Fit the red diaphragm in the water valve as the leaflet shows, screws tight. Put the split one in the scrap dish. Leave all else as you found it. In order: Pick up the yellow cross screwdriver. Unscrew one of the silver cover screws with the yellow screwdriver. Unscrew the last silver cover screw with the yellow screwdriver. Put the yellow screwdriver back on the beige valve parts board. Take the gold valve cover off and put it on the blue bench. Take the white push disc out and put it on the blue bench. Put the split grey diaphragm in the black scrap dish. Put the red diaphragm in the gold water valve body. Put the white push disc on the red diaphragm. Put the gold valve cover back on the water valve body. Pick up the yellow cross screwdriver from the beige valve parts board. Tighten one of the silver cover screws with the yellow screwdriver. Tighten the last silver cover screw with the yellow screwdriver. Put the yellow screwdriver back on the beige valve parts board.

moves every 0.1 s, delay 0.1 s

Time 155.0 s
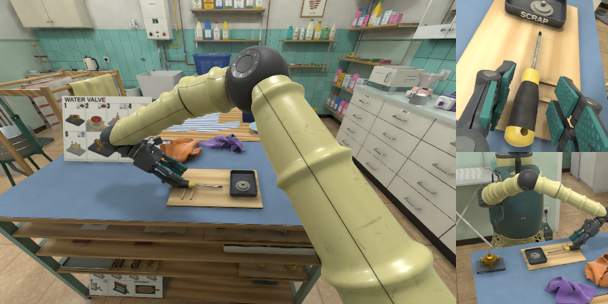C533 R455604368577564496494501400048e513516333

R500511499499500501500
R499505500
hold
hold
R500500500500500500460
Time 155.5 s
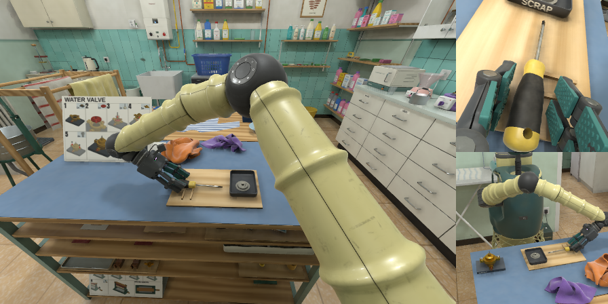C533 R455609368576564495494500400048e513519334

R500500500500500500460
R500500500500500500460
R500501500500500500466
R501501500
hold
R501494500
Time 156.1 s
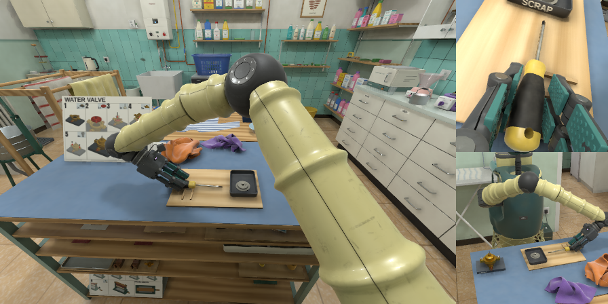C533 R455609368577564495494500400033e513518334

R501482501501500501500e507491498
R498467501505502506500e515479493
R493455501511504514500e525466487
R492451500518506522500e538457483
R493454499522509528500e551455481
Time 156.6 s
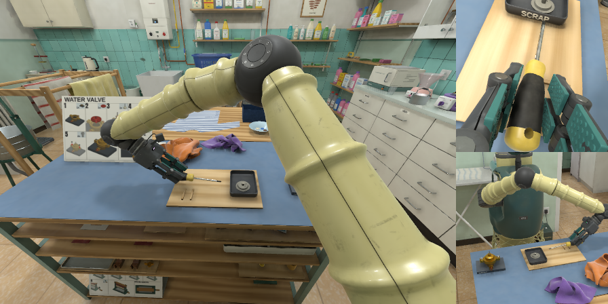C533 R454597368570572499491508401033e519510331

R496460499522511532500e561458480
R501464498521512535500e569463480
R507468495520513536500e578468479
R513472493518513537500e582475477
R517479492516513538500e584483476
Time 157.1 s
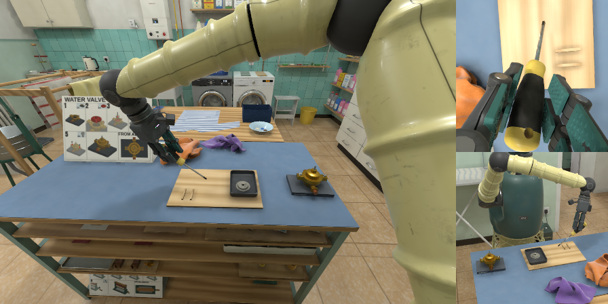C533 R453576367522594525459532415033e551489320

R521485492514512539500e585491474
R523493491511511538500e579497474
R524504490509510536500e570503477
R519514491506507529500
R511522494502503517500
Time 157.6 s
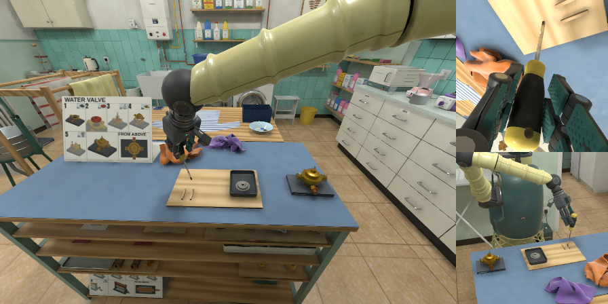C533 R463570363468581549426511434033e592484306

R505522497500501507500
R502517497
R504510494
R507507489
R509508488
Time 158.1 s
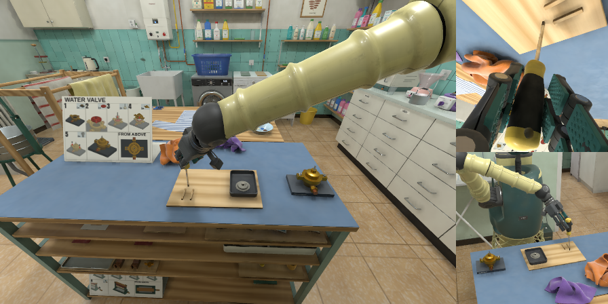C533 R467578360456572553423500436033e599486306

R510510487
R510510487
R510511487
R509512488e510506501
R509513488
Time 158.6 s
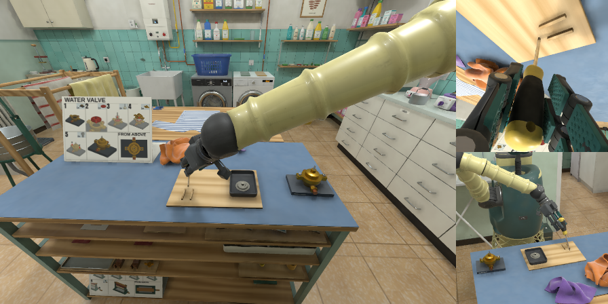C533 R473580354457572554423501437033e604486302

R509513489
R510512488
R509511488
R509512489
R508508490
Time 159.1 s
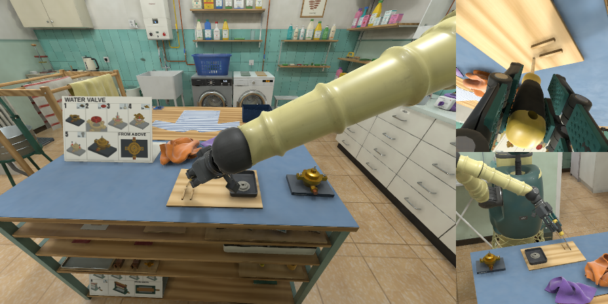C533 R478586347456573553423500436032e609488302

R506501492
R507487496499497496500
R512471501501493492500e514487471
R518462505502489490500e523494471
R522463507502486488500e532508482
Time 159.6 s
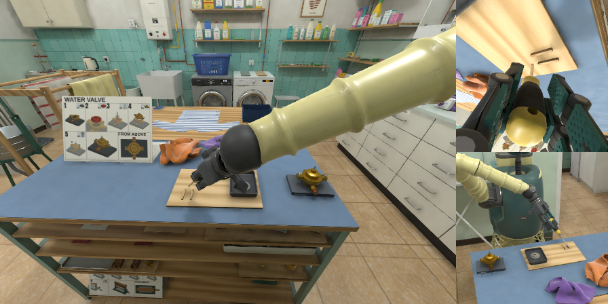C533 R483582344458575551426504433032e613486295

R523465509503484487500e532516490
R525466510503482485500e530518493
R529464509503480484500e528518493
R532464510502479484500e526518495
R537468513502476483500e525521498
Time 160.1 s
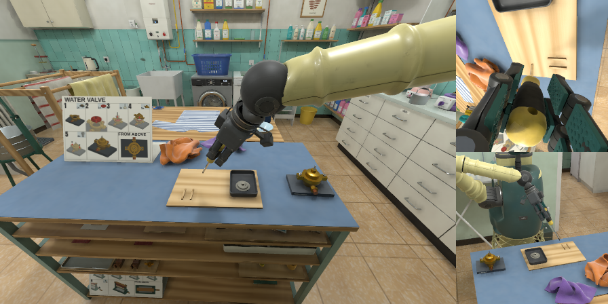C533 R496562348464583542454523414032e629492288

R540473516501473482500e522522501
R546479517501470482500e522524502
R552487517500468481500e522526503
R556492518499466482500e520526504
R556495520498464483500e517524505
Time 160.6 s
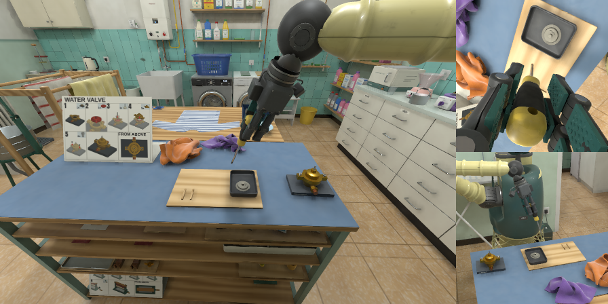C533 R519549356474593527511531405032e642505288

R555496520497462483500e513521506
R555497519496461484500e509519507
R555497519495460486500e507518508
R556497520493459488500e506518509
R553503519492462489500e504517510
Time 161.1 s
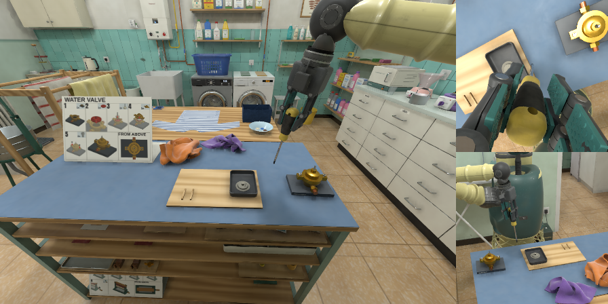C533 R549547365488599508576514437031e649517290

R540515515494471492500
R525524509496482495500
R512524504498491497500
R504517501
R501508500
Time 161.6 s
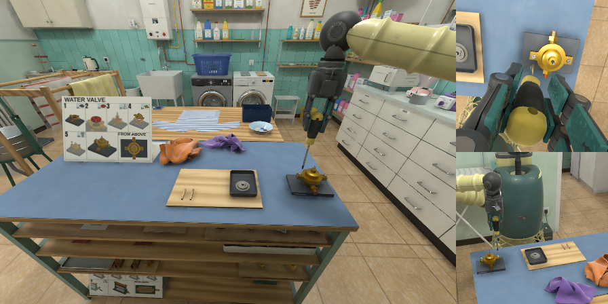C533 R567555372498600495597500476032e652525293

R500502500
hold
hold
R498505503
R498511506500501500500
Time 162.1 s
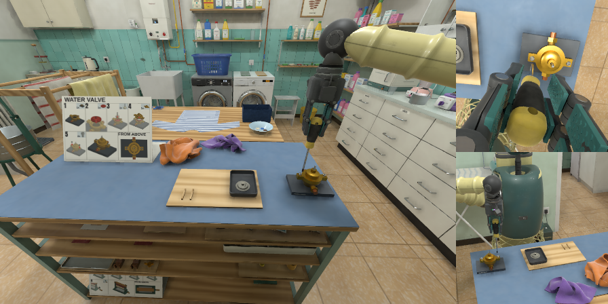C533 R567557372499600495597500477032e652525293

R500513504501500501500
R502511498503503502500e510511494
R505507494503522502500e511506489
R505507496501542501500e508498487
R505507498499551501500e504493487
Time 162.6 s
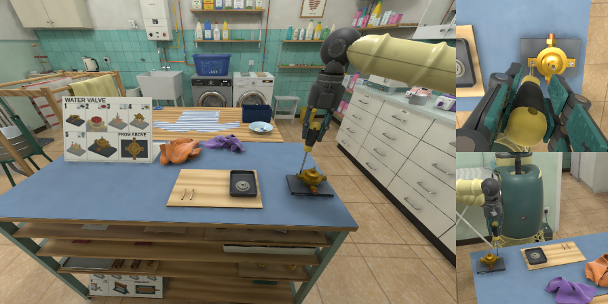C533 R568561372496600499590503456032e655528292

R503507497499553500500e503492487
R502507495500553500500e502491487
R502507495500553500500e501490488
R501506496499553500500e500489489
R500506496499553500500e498487490
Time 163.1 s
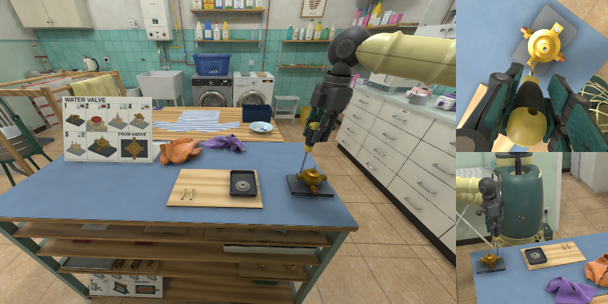C533 R570561370495600502514503401031e656522285

R498505496499553499500e496485491
R497505494500553499500e494484492
R496505496499553499500e493483493
R496506497499553500500e491482494
R495506497499553500500e488480495
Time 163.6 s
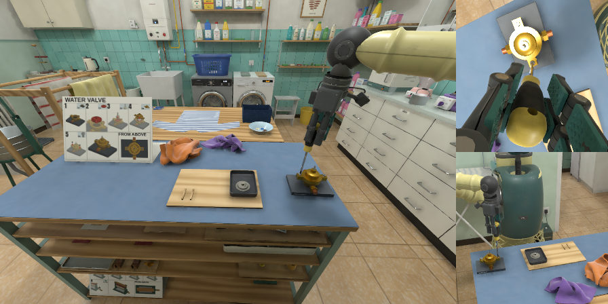C533 R569561367499600505426503433031e654514280

R495506498499552500500e487479496
R495506500498553500500e485478498
R494506501498553500500e483478499
R494506501498554500500e481478498
R494506501499555500500e480477498
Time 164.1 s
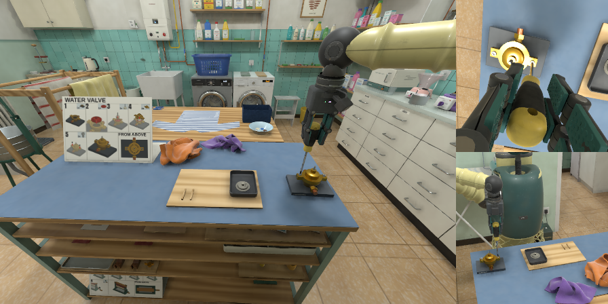C533 R566561367503600504403502523031e647503277

R496506504498557501500e478476498
R496506505498557501500e476475498
R497506504499559501500e475476497
R498506506499560500500e473475496
R499506506499559500500e472476496
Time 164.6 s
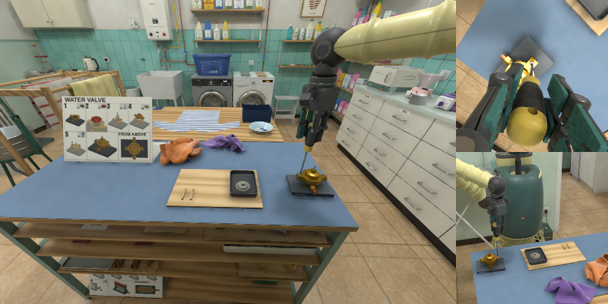C533 R564561369504600500473501596031e635489274

R501505506499557500500e473477495
R502501504499534500500
R502496500499505500500
R501495496500475500500e511509502
R499496494500454499500e522518505
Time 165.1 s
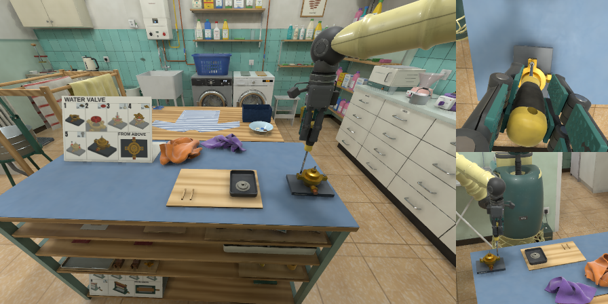C533 R564560371502600497526502596031e625480272

R498499493500445499500e526524507
R501500494500442500500e527526507
R502499494500443500500e526526506
R503499496499444500500e524525506
R504500497499445500500e522525505
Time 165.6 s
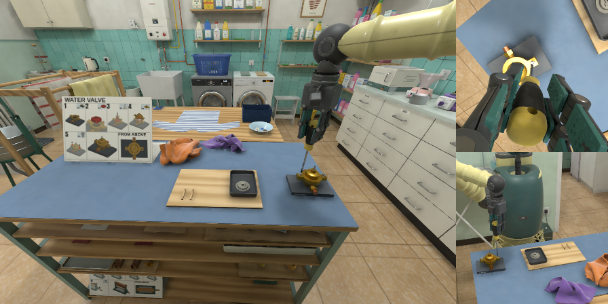C533 R564560368504600501431502573031e638493275

R505500497500445500500e521525504
R505500497500445500500e519525504
R505500498500446500500e517524505
R505501500500447500500e515523506
R504500502500448500500e513521506
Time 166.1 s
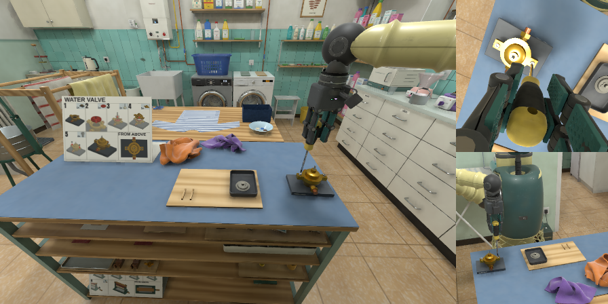C533 R567560366501600504402502479031e649506277

R504500503500448500500e510520507
R504500504500447500500e509519508
R503500505500447500500e508519509
R502501505500447500500e506518510
R501501506500447500500e504516510
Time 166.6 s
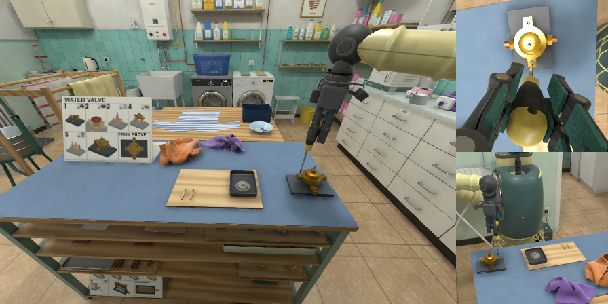C533 R570560368497600503463502407031e655517281

R500500504501447500500e503514510
R498499504501447500500e501513511
R498499505500447500500e499512513
R497500505500447500500e498512514
R496500505500447500500e498511514
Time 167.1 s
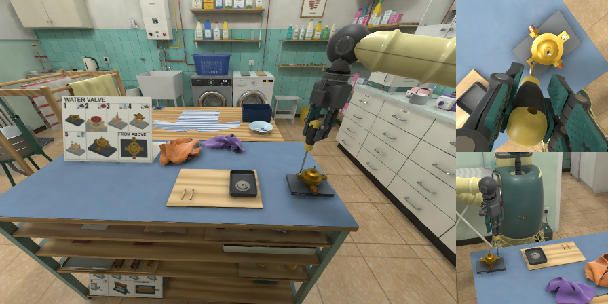C533 R570560371496600500557502418031e656524287

R495500504500447500500e497510514
R494500503500454500500e497508512
R496500501500473500500e498505507
hold
hold
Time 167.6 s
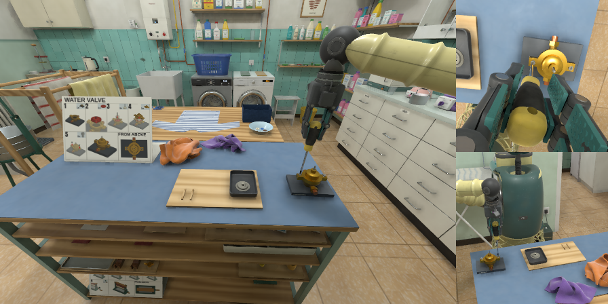C533 R568560372497600497597502477031e655529293

hold
R500501501
R501502502500501500500
R499506500501501499500
R499509497502503499500
